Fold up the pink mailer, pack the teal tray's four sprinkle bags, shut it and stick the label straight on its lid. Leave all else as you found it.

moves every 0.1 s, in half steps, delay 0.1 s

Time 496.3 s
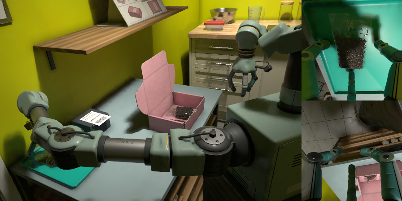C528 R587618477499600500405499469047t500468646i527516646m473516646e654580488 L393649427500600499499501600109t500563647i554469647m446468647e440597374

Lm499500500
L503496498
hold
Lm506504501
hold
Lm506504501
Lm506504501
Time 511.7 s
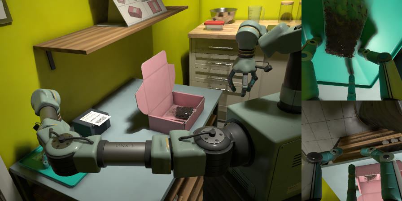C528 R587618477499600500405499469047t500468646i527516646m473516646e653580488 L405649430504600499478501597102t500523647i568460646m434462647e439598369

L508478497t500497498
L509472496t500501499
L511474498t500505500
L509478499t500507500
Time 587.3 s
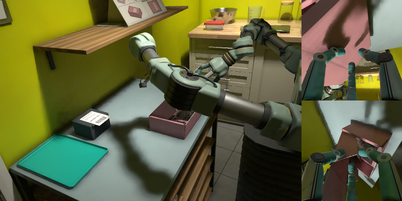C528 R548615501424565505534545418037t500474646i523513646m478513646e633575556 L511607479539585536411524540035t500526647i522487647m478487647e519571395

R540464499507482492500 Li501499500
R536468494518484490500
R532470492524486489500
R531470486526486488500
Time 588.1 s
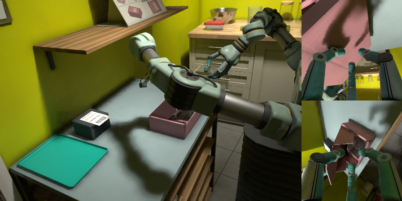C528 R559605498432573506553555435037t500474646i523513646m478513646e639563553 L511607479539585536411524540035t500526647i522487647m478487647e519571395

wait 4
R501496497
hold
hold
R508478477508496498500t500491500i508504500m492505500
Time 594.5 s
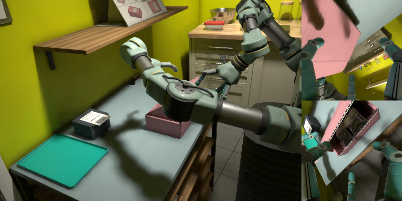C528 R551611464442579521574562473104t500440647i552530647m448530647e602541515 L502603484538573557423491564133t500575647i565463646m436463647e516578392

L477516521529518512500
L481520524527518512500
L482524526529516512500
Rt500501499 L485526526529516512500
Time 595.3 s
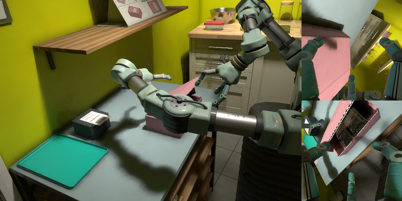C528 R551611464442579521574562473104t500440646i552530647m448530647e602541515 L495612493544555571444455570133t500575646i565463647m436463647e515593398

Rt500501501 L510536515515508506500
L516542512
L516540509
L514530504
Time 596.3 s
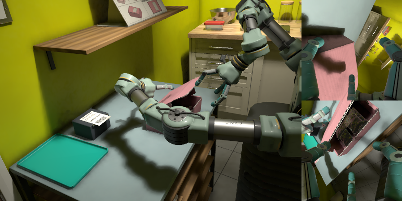C528 R551611464442579521574562473104t500440647i552530647m448530647e603541515 L498622496546551573447450568133t500575646i565463647m436463647e514601397

hold
R499500503
R496502505
R496504505
R496508502
R498514501
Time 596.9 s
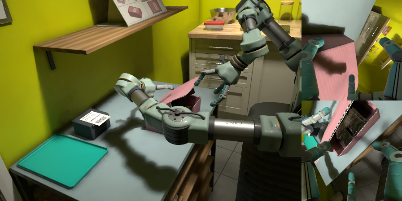C528 R550612465442579521574562473104t500440647i552530647m448530647e602541516 L498622496546551573447450568133t500575646i565463647m436463647e514601397

R499518503
R500520504
R500518504
R499518503 L504498500500500500500i497498500
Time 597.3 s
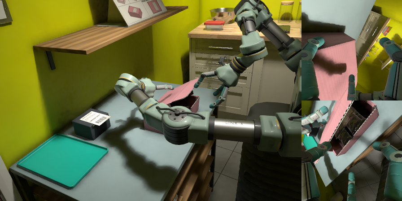C528 R550614465442578521574562473103t500441647i552530647m448530647e601543516 L498622496545551573448449568134t500575646i567465646m436463647e514601398

R498518501t500499500
R496516502t500498500 Li496497501
R496514502t500496500 Li495496501
hold
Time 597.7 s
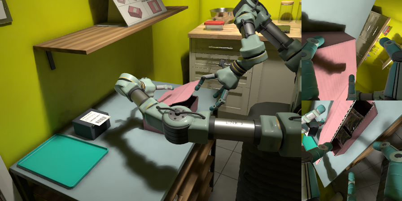C528 R550617465441578521573563474101t500444646i552530647m448530647e600544516 L497622496545552573449448569134t500575646i568465646m436463647e514601398

Rt500494501 L507498501i494495501
Rt500493501 Li493495501
hold
Rt500492500 Li492494501
R495506503t500492500 Li491494501
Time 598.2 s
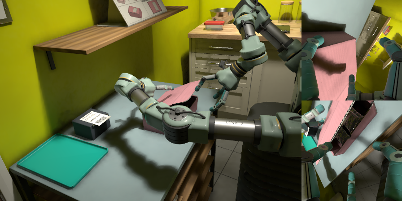C528 R550617465441578521573563474102t500443647i552530647m448530647e599544515 L497622496545552573449448569134t500575646i568465646m436463647e514601398

R498510501t500491500 Li491493501
R504514500 Li491492501
R509522495t500491500 Li490492501
R511528494t500493499 Li490491501
R511530492 Li489491501
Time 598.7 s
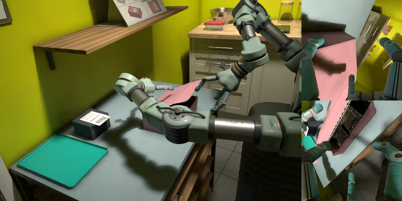C528 R551619465441578521573563474105t500438647i552530647m448530647e598544515 L497622496545552573449448569134t500575646i567465646m436463647e514601398

R510530493t500496500
R508532493t500498500
R507536496t500499500 Li489492501
R505538497t500499500e478522498
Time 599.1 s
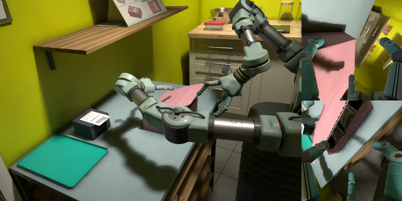C528 R554624463441578521573563473106t500437646i552530647m448530647e595546513 L497622496545552573450448569134t500575646i566463646m436463647e514601398

R505538497t500499500
R504536500
R504536500 Li489492501
R504534500
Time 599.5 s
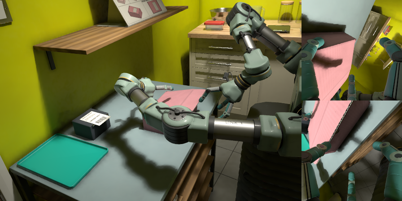C528 R555630463441578521574562474103t500441646i552530647m448530647e591549511 L497622496545552573450447569133t500575646i565463646m436463647e514601398

R504534500t500494501
R504534498
R504534498499500498500t500492500 Li489492501
R502532499
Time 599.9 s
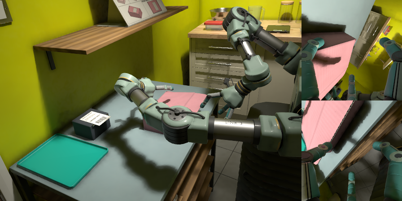C528 R556636462442578521574562474102t500443647i552530647m448530647e587553509 L497622496545552573449448569133t500575646i564462646m436463647e514601398

R500532500t500491499
R496532502t500491499 Li490493501
R495532503t500490499
R491532505
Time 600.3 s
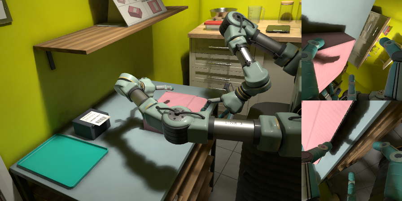C528 R556643462442578521574562474104t500440647i552530647m448530647e583558507 L497622496545552573449448569133t500575646i563461647m436463647e514601398

R494532506
R492528507t500500501 Li494495500
R491522505t500502501e493518508 Li495495500
R493514504t500504501 Li496496500
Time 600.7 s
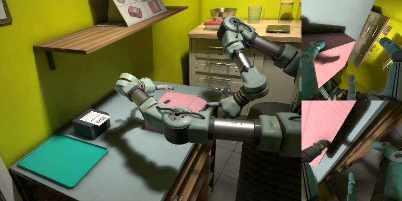C528 R555647463441578521574563474109t500432646i552530647m448530647e581561507 L497622496545552573449448568132t500575646i560460647m436463647e514601397

Rt500506501 Li497496500
Rt500507501
Rt500508501 Li498497500
Rt500510501 Li498497500
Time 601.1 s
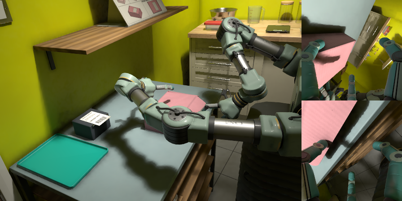C528 R554649463441578521573563474109t500433646i552530647m448530647e580562506 L498622496545552573449448568132t500575647i561460647m436463647e514601397

Rt500511501 Li499498500
R499506503t500512501 Li500498500
R497506504t500512501 Li500499499
R495510503t500513501 Li500499499
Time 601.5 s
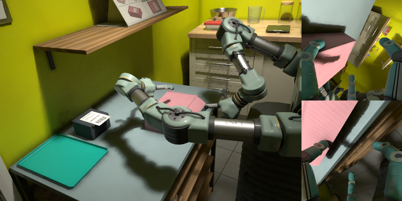C528 R554649463441578521573563474107t500435646i552530647m448530647e580562506 L498622496545552573448449568132t500575647i562461647m436463647e514601397

R493512504t500513501 Li501499499
R493516504
R495516503t500509501 Li501499500
R495516503t500506501
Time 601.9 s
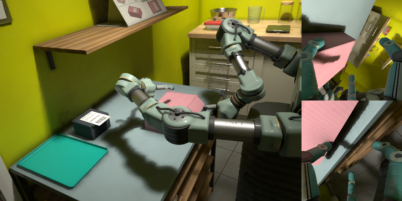C528 R552650464441578521573563474101t500444647i552530647m448530647e580563507 L498622496545551573448449569133t500575647i563462646m436463647e514601397

R496516502t500503500
R497514504t500501500
R498510501t500499500 Li499500500
Rt500494500 Li499500500
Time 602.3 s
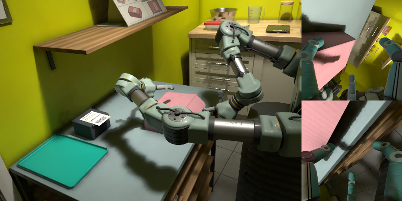C528 R551653464442579521574562474099t500448647i552530647m448530647e579566508 L498622496546551573448449569133t500575647i564462647m436463647e514601397

Rt500493500
hold
hold
R503498501
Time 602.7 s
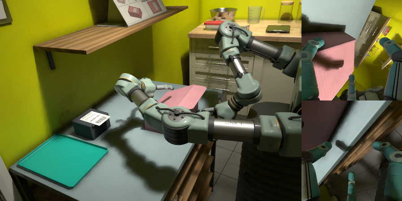C528 R551653464442579521574561473104t500441647i552530647m448530647e579566508 L498622496545551573448449568133t500575646i564462646m436463647e514601397

R504496500 Li500501500
R512492498499500498500
R519484494497500495500
R529472486496498489500
R533464482494498485500
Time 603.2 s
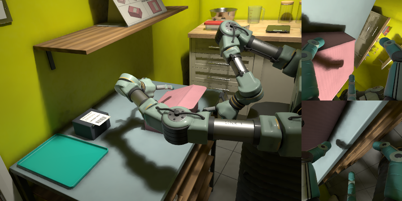C528 R553652463444580520576560473104t500441647i552530647m448530647e579565508 L498622496546551573448449568133t500575646i564463646m436463647e514601397

R532456483494500481500
R526454486492502477500
R518448488491504475500e533474532
R515444490489504472500
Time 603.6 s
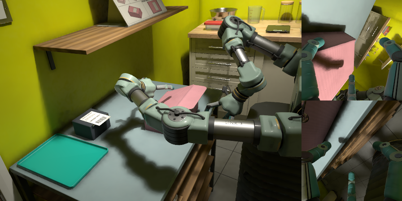C528 R559644460456588516583547470104t500441647i552530647m448530647e585560513 L498622496545551573448449568133t500575646i564463646m436463647e514601397

R511440492489506472500
R510440493489506472500
R508440493489506472500
R504438495489504472500
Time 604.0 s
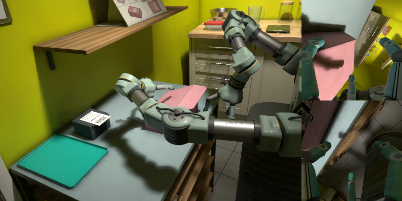C528 R561635458471595512588532465104t500441647i552530647m448530647e589557516 L498622496545551573448449568133t500575646i564463646m436463647e514601397

R501438497488506474500
R497442499488506474500
R493456504492504481500
R488472507496502489500
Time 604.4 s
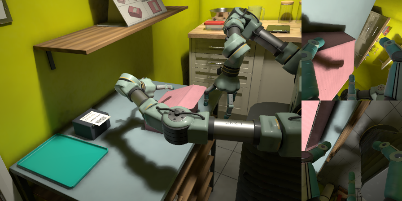C528 R561623458488599505591513460104t500441647i552530647m448530647e593554519 L498622496545551573448449568133t500575646i564463646m436463647e514601397

hold
R496494502499500498500
hold
R503498501
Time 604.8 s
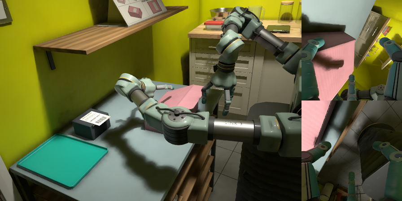C528 R559622459491599504591510460104t500441647i552530647m448530647e594554519 L498622496545551573448449568133t500575646i564463646m436463647e514601397

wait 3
R500494500
R498492501
R493492504
R489496506
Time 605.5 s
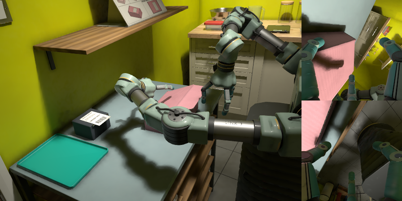C528 R559621459491599504591510460104t500441647i552530647m448530647e594553519 L498622496545551573448449568133t500575646i564463646m436463647e514601397

R488500507
R489502508
R489502508
R487502509t500499499
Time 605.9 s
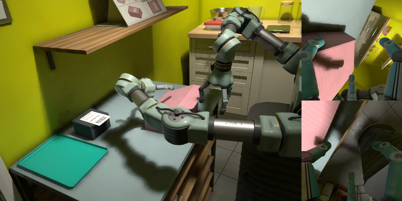C528 R557622460491600504591510460104t500441647i552530647m448530647e594554520 L498622496545551573448449568133t500575646i564463646m436463647e514601397

R486502508
R486502508 Li499498500
R486504508t500495500
R486506508t500494500 Li497497501
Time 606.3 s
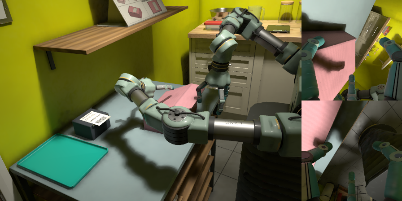C528 R554622461491599504591510460101t500444647i552530647m448530647e593555520 L498622496545551573448449568133t500575646i566465646m436463647e514601397

R488506507t500493500 Li497496501
R489504506t500492499 Li496496501
Rt500492499 Li495495500
Rt500491499
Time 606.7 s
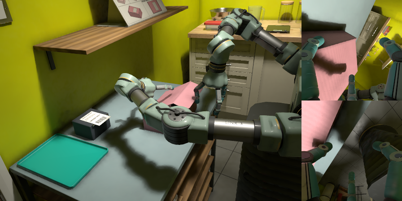C528 R552623462491599504591510460102t500443647i552530647m448530647e593555520 L498622496545552573448449568134t500575646i567465647m436463647e514601397

Li495494500
R500500500t500492499
Rt500492499 Li495494501
Li495494501
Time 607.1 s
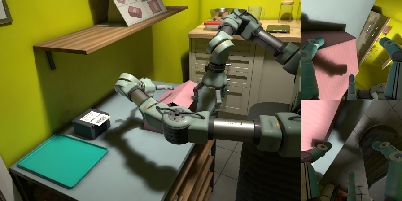C528 R552623463491599504591510460103t500441646i552530647m448530647e593556520 L498622496545552573449448568133t500575646i566464646m436463647e514601397

R496500502t500492500 Li494494501
R493502504
R488506507
R484510509 Li494494500
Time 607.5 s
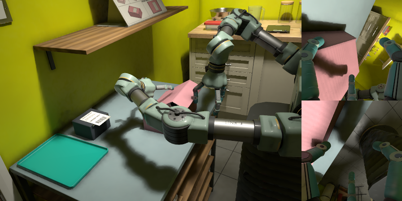C528 R552624463491599504591510460105t500439647i552530647m448530647e593556520 L497622496545552573449448568133t500575646i566464647m436463647e514601397

R482510510 Li493494500
R481508511
R481506511t500495499
R482506512 L508496498i494494500
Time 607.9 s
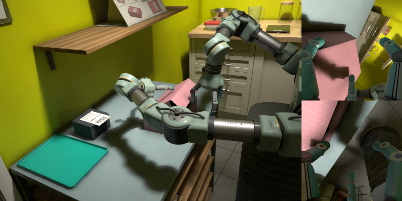C528 R549625464491599504591510460105t500438647i552530647m448530647e592557520 L497622496545552573449448568133t500575646i565463647m436463647e514601397

R481506511t500496499
R481506511t500497499
R481506511
R481506511
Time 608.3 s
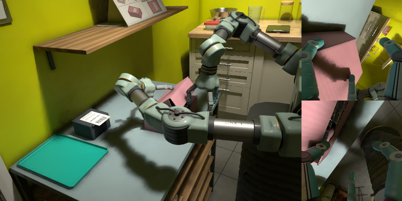C528 R545627467491599504591510460105t500439646i552530647m448530647e591559521 L497622496545551573448448568133t500575646i564461646m435463647e514601397

R484504509
R489502506 Li495497501
Rt500496500
R498498501 Li496498501m501498500
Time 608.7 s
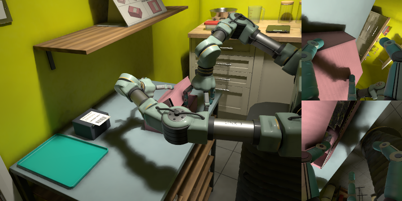C528 R542628468491600504591510460104t500439646i552530647m448530647e590560521 L497622496545551573448449568133t500575646i564461646m435464647e514601397

hold
Li496499501
Rt500497499
Li496500501m501498500
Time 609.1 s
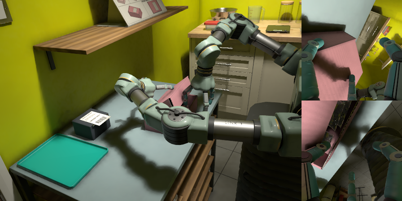C528 R542628468491599504591510460105t500439647i552530647m448530647e590560521 L498622496545551573448449568133t500575646i564461647m435464647e514601397

R502498499501500502500 L508498498501500502500
R502500499502500504500t500497500 L510498497502500504500m502497500
R504504498501498506500 L511498496504500507500
R505506497502498508500 L512498498505500509500i496500500
R505508497502498508500 L514500497504500511500m501496500
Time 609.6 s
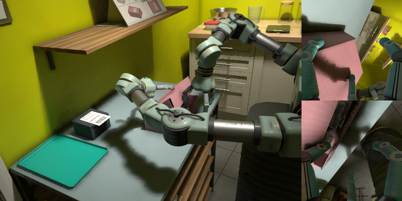C528 R542629468490599505591512460104t500440646i552530647m448530647e590560521 L498622496544551574449447568133t500575646i564461647m435464647e514602396

R506508499502498508500 L514500497505500513500i497501500
R504506500504498507500 L513500495505500513500m501495500
R504506500505500509500 L511500496507500512500i498500501
R504506498503500510500 L511500496507500512500i499500501
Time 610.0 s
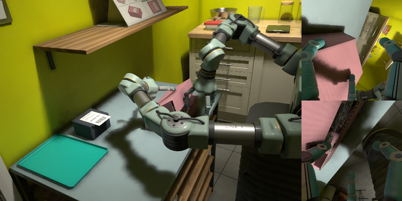C528 R543631468485599506591516461104t500441647i552530647m448530647e590560521 L499622495541552575453442566131t500575646i563463646m436464647e513603392

R504506500503500510500 L511500496508500514500
R504504500503500510500t500495500 L511502496506500515500m500494499
R504502500503500510500 L514506497506500515500
R504500498503500510500 L514508497505500513500m500492499
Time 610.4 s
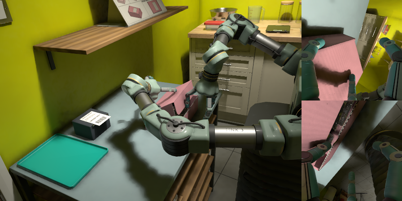C528 R543633467480598509590522462103t500442647i552530647m448530647e591561522 L500621495537551578458435563131t500575647i563463647m436466647e512604387

R504500498503500510500 L514510497506500515500i501500500
R504500498503500510500t500492499 L511510496506500515500m500490499
R502498499504500511500 L510510497506500515500
R502496499t500490498 L508510498503500514500i501499499m501488498
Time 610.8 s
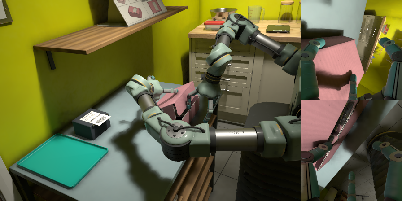C528 R544634467476597510589526462102t500443647i552530647m448530647e590561522 L502622494533550580462430560131t500575647i563463647m434469647e512606384

R502494499505500509500 L509512500503500514500m501487498
Rt500489498 Lm502485498
Rt500488498 Li501500500m502483499
Lm502481498
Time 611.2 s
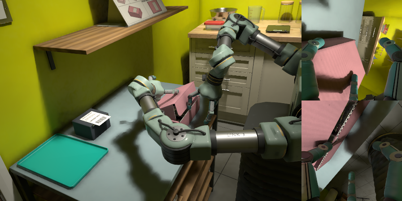C528 R544635467474596512588529463102t500444647i552530647m448530647e590560521 L502622494531550581464427558131t500575647i564462647m433472646e512606382

Rt500487498 Lm502480498
Rt500486499 Lm502479498
L506512503499502507500m503478498
R498488501499502503500t500486498 Lm503477497
R497484499497502499500t500486498 Lm503476497
